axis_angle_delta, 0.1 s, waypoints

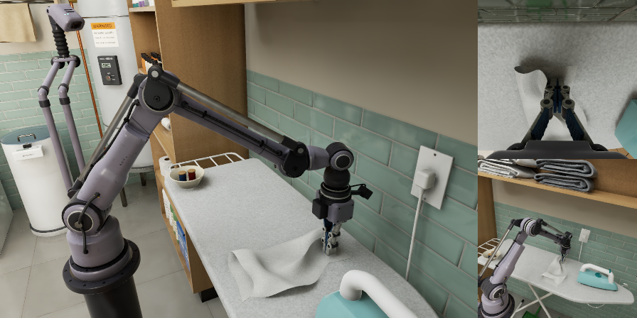R 500 -193 898, 0 0 -100, -3 -100 0, 0. Camera 72 -685 1426, 35 84 -42, 92 -40 -4

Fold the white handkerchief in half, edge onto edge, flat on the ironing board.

position: 1.1 -1.0 -0.1; rotation: 0.00 0.00 -1.00 8.5
